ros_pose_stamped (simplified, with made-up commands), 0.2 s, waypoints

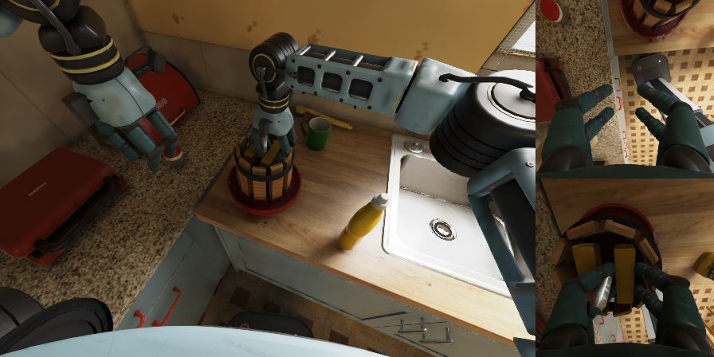R 501 44 1095, 0 0 -100, -34 -94 0, 23, tips 19 -19 132, 19 20 131, -19 20 131, -19 -20 131. L 346 233 1230, 0 0 -100, -35 -94 0, 31, tips 19 24 131, 19 -23 130, -19 -23 131, -19 23 131. Base. Head 7 53. Camera 127 11 1487, 59 7 -80, 12 -99 0
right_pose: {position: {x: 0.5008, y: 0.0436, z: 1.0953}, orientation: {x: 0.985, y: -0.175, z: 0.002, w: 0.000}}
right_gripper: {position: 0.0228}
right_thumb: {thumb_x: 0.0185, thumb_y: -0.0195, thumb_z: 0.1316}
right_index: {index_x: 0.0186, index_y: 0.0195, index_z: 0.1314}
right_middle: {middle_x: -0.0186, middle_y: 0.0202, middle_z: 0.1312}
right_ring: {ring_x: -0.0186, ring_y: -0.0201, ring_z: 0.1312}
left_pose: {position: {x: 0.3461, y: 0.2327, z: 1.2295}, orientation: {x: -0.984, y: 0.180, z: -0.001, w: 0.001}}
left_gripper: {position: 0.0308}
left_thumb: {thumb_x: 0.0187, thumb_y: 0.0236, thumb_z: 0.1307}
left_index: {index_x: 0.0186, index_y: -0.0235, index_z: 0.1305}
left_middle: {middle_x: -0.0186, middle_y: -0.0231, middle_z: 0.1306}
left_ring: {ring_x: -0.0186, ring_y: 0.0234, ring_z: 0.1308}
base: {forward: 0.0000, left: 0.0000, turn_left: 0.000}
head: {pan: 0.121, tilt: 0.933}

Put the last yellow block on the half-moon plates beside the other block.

right_pose: {position: {x: 0.5019, y: 0.0456, z: 1.0924}, orientation: {x: 0.985, y: -0.174, z: -0.003, w: 0.000}}
right_gripper: {position: 0.0048}
right_thumb: {thumb_x: 0.0185, thumb_y: 0.0070, thumb_z: 0.1185}
right_index: {index_x: 0.0186, index_y: -0.0182, index_z: 0.1092}
right_middle: {middle_x: -0.0186, middle_y: -0.0176, middle_z: 0.1102}
right_ring: {ring_x: -0.0186, ring_y: 0.0170, ring_z: 0.1101}
left_pose: {position: {x: 0.3462, y: 0.2331, z: 1.2294}, orientation: {x: -0.984, y: 0.180, z: -0.003, w: 0.005}}
left_thumb: {thumb_x: 0.0187, thumb_y: 0.0230, thumb_z: 0.1306}
left_index: {index_x: 0.0186, index_y: -0.0230, index_z: 0.1304}
left_middle: {middle_x: -0.0186, middle_y: -0.0225, middle_z: 0.1305}
left_ring: {ring_x: -0.0186, ring_y: 0.0230, ring_z: 0.1307}
base: {forward: 0.0001, left: 0.0004, turn_left: 0.000}
